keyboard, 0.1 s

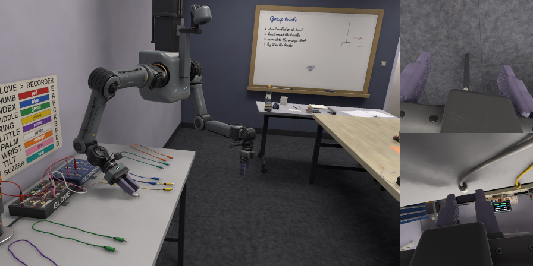R -249 605 1154, 77 57 -28, 34 0 94, 26. L 290 690 1618, 0 100 0, -41 0 -91, 94. Base. Camera 1436, 1 29 96, 100 -5 0

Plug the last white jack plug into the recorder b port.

R> f3
